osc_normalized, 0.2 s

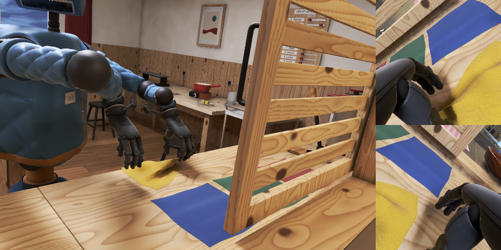R 389 -187 81, 0 0 -100, 70 -71 0, 78, tips 17 -1 124, 28 94 125, 6 94 125, -17 94 121. L 527 -35 56, -3 1 -100, -82 58 3, 56, tips 16 -10 124, 27 -81 125, 6 -83 124, -16 -83 121. Camera 575 -1047 439, -1 97 -25, 99 5 12

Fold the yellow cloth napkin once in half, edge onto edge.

[-0.036, -0.033, 0.037, 0.000, 0.000, 0.000, -0.63, 0.000, 0.000, 0.000, 0.000, 0.000, 0.000, 0.000, 0.000, 0.000, 0.000, 0.000, 0.000, -0.063, -0.027, -0.017, 0.009, 0.004, 0.087, -0.08, 0.000, 0.000, 0.000, 0.000, 0.000, 0.000, 0.000, 0.011, 0.000, -0.002, 0.017, 0.000]
